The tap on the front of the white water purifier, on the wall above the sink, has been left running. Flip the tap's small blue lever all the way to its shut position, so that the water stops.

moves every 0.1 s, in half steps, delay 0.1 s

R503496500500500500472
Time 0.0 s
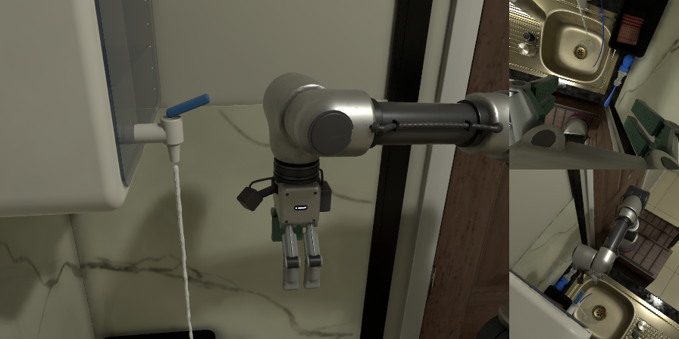C524 R515606391501600500492500600112

R501488496499500504500
R498474490500500513460
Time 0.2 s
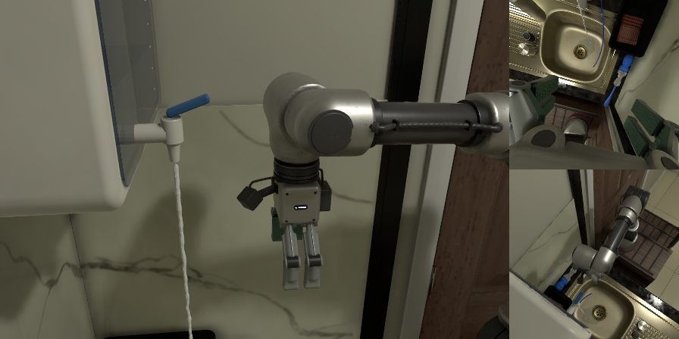C524 R514606391500600500492500600112

R497456482499500523460
R495438478497500531460
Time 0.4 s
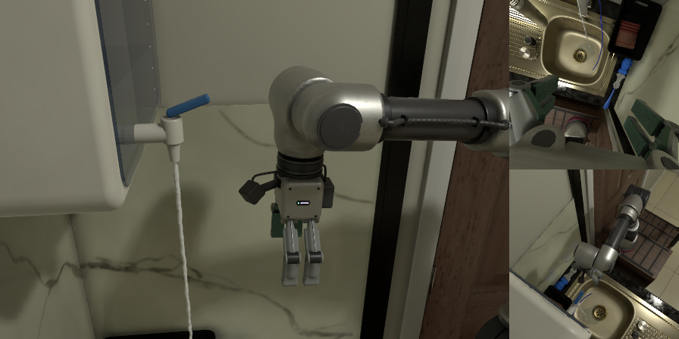C524 R514601389492600500491500600106

R494428474496500539460
R492426472495500540460
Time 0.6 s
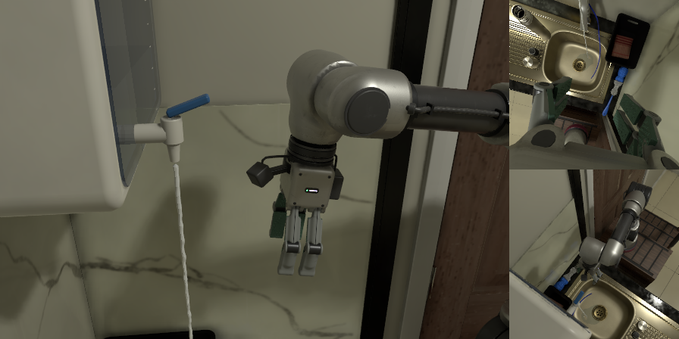C524 R512594386479598499492500600071

R492428472496500539460
R492428472496502539460
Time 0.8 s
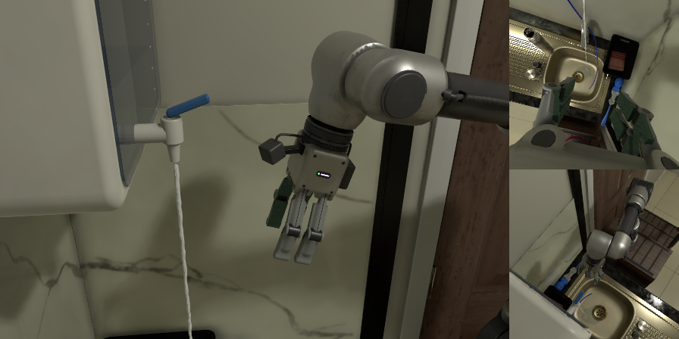C524 R511586383465594497492500600071

R492426472496502539460
R494426474495500540460
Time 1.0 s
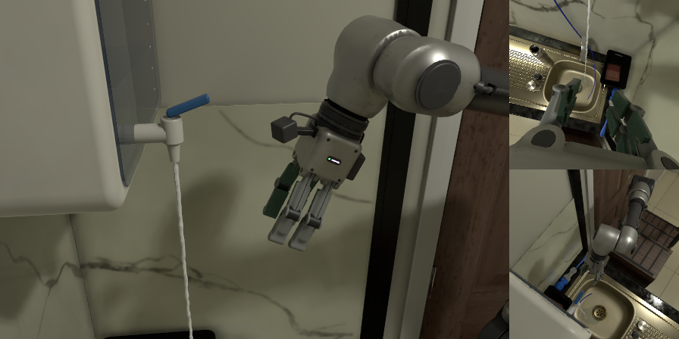C524 R510579380452588497493500600032

R494426474496500541468
R492424472496500541500
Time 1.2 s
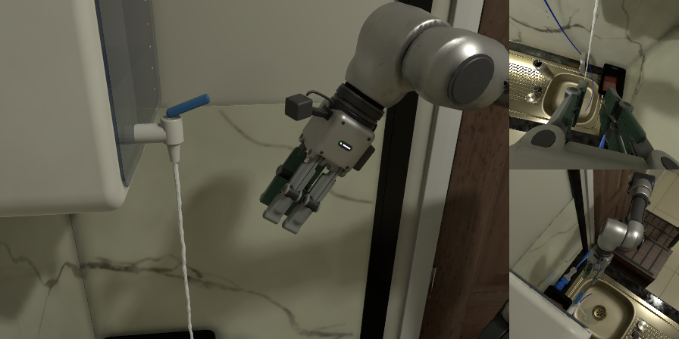C524 R509571377440580496493500600032

R492426472496500539500
R492426472496500539500
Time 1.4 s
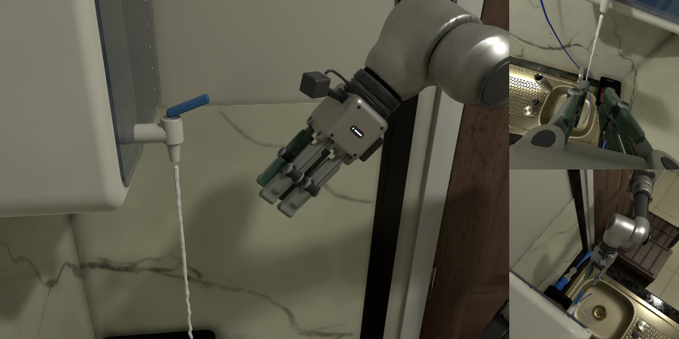C524 R508564374430571495493500600006

R494426474495500540500
R491426474496500541500
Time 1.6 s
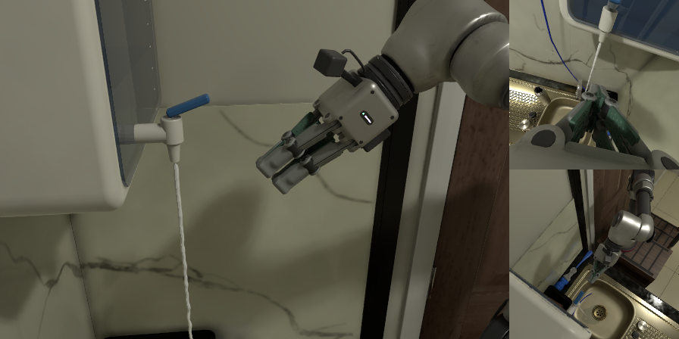C524 R506556371420560495493500600000

R494434476497500534500
R496450480498500527500
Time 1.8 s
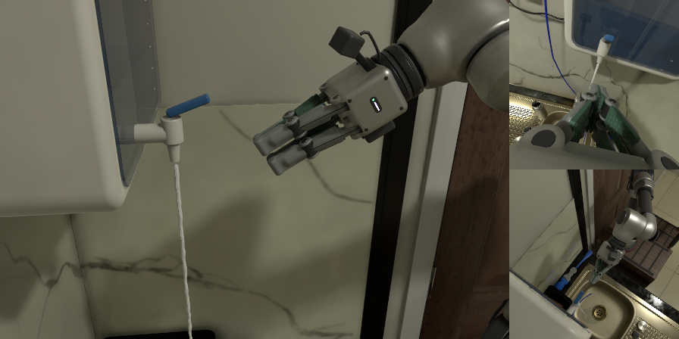C524 R505549369413550494493500600000

R501466490497500519500
hold
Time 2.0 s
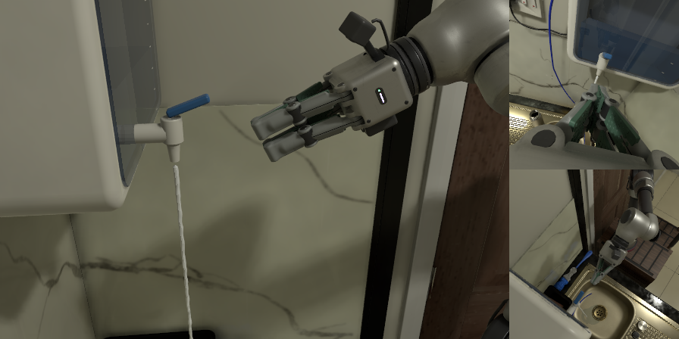C524 R505545367410543494493500600000

R504496498
hold
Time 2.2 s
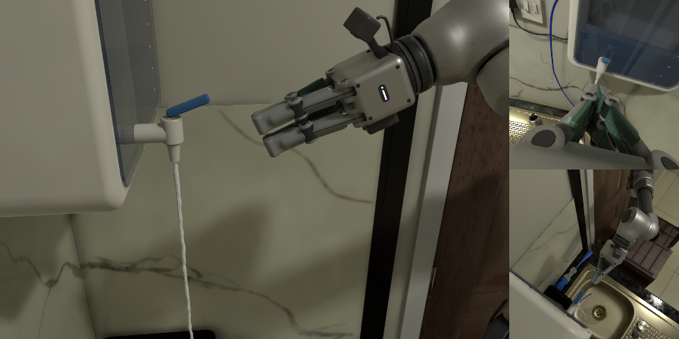C524 R505545367410543494493500600000

hold
R503496500
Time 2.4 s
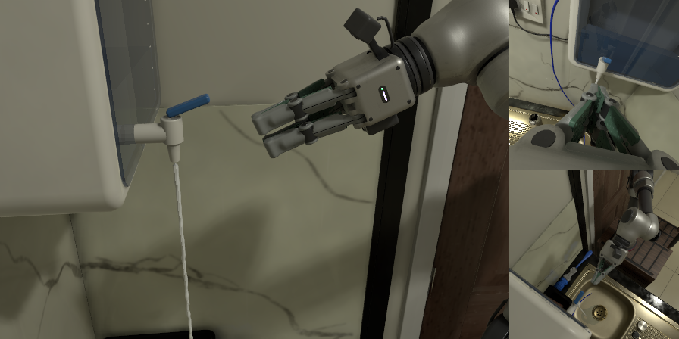C524 R505545367410542494493500600000

R499496502
R483496504
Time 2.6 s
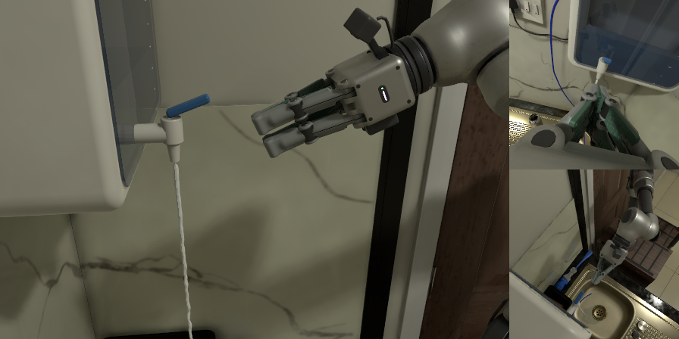C524 R505545367410542494493500600000

R465492504
R448486503
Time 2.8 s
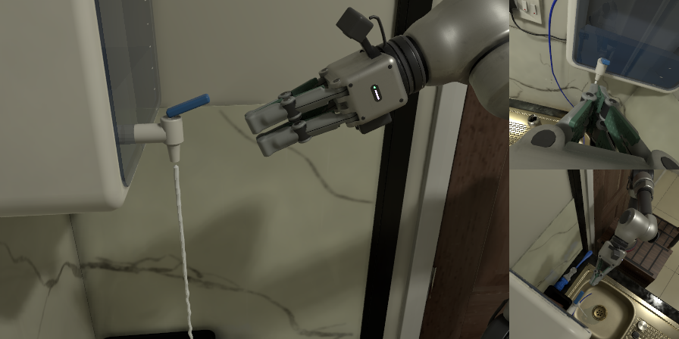C524 R501544368410543494493500600000

R443480502
R453474500
